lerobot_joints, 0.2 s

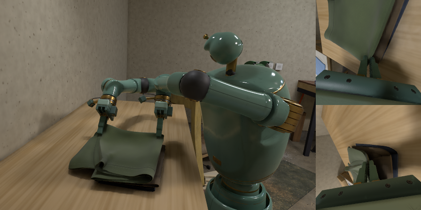R joints 100 45 -77 94 -104 66 57, 655 -132 875, 33 58 -75, -38 -64 -67, 7. L joints 126 -9 -98 96 -133 134 22, 444 -32 883, 24 42 -87, -43 -76 -49, 8. Torso joints 153. Base. Camera 791 724 1231, -39 -88 -27, -92 39 6
{"right_j1.pos": 99.8, "right_j2.pos": 45.4, "right_j3.pos": -77.3, "right_j4.pos": 94.0, "right_j5.pos": -103.5, "right_j6.pos": 65.9, "right_j7.pos": 57.3, "right_grip.pos": 7, "left_j1.pos": 125.8, "left_j2.pos": -9.0, "left_j3.pos": -97.6, "left_j4.pos": 95.8, "left_j5.pos": -132.7, "left_j6.pos": 134.4, "left_j7.pos": 22.1, "left_grip.pos": 8, "t1.pos": 152.6, "forward.pos": 0.0, "left.pos": 0.0, "turn_left.pos": 0.0}

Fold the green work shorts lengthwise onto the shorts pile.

{"right_j1.pos": 99.0, "right_j2.pos": 46.1, "right_j3.pos": -77.3, "right_j4.pos": 94.5, "right_j5.pos": -103.5, "right_j6.pos": 65.3, "right_j7.pos": 57.0, "right_grip.pos": 6, "left_j1.pos": 124.8, "left_j2.pos": -10.1, "left_j3.pos": -97.9, "left_j4.pos": 95.3, "left_j5.pos": -133.1, "left_j6.pos": 134.1, "left_j7.pos": 23.1, "left_grip.pos": 6, "t1.pos": 152.6, "forward.pos": 0.0, "left.pos": 0.0, "turn_left.pos": 0.0}
